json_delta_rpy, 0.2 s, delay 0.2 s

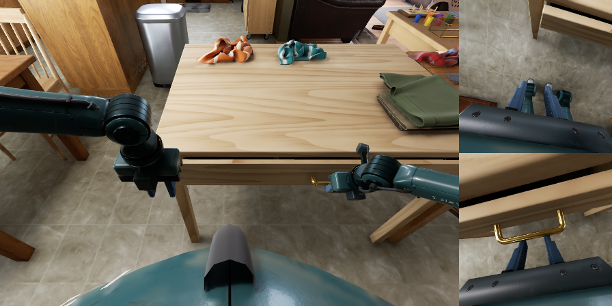R 477 -327 710, 40 0 -92, 0 -100 0, 34. L 374 150 861, 4 0 -100, 0 -100 0, 34. Base. Head 0 48. Camera 108 0 1281, 67 0 -74, 0 -100 0

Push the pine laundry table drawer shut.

{"right": {"position": {"x": 1.0, "y": -0.1, "z": 0.1}}}
